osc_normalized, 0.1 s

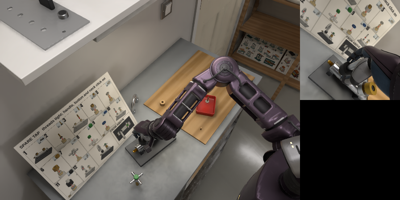R 516 26 99, 0 1 -100, 100 -8 0, 42, tips 13 12 104, 20 66 105, 5 67 105, -9 34 53, -18 34 48. Base. Camera 193 365 965, 39 -47 -79, -78 -63 -1

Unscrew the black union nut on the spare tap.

[0.000, 0.000, 0.000, -0.003, 0.001, -0.277, -0.03, 0.000, 0.000, 0.000, 0.000, 0.000, 0.000, 0.000, 0.000, 0.000, 0.000, 0.000, 0.000, 0.000, 0.000, 0.000, 0.000, 0.000, 0.000]
